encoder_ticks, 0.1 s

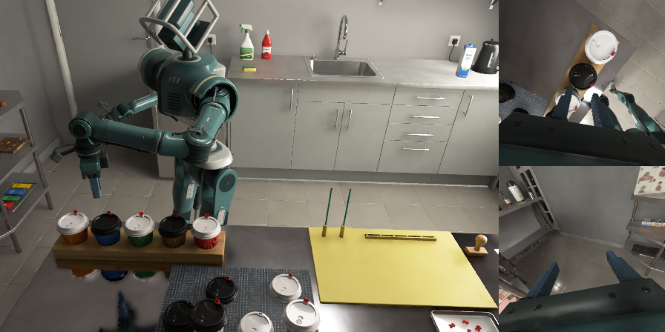R joints -49 35 20 132 10 -20 29, 362 -371 84, 93 0 -37, 0 -100 0, 89. L joints 86 49 -72 85 -94 104 14, 517 302 236, 1 0 -100, -36 -93 0, 35. Torso joints 503. Base. Camera 745 1307 898, -53 -67 -52, -79 61 3
1493,2442,2274,3549,2166,1818,2381,89,3027,2610,1228,3018,978,3235,2205,35,503,0,0,2048

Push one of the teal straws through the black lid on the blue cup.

1493,2442,2274,3548,2166,1818,2380,89,3022,2646,1235,3037,984,3239,2224,35,503,0,0,2048
